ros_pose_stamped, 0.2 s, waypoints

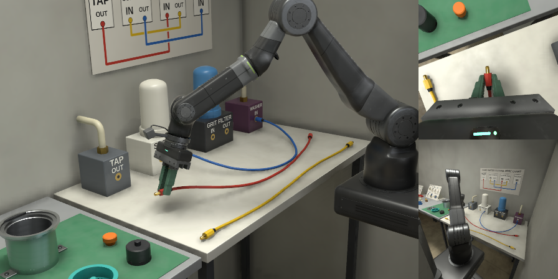R 471 506 68, 7 34 -94, 98 -20 0, 16. Camera -518 1388 640, 65 -70 -31, -74 -67 -3
pose: {position: {x: 0.4707, y: 0.5057, z: 0.0679}, orientation: {x: -0.762, y: -0.624, z: -0.135, w: 0.110}}
gripper: {position: 0.0163}

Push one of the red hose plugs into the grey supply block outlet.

pose: {position: {x: 0.4711, y: 0.5057, z: 0.0671}, orientation: {x: -0.762, y: -0.623, z: -0.137, w: 0.111}}
gripper: {position: 0.0004}
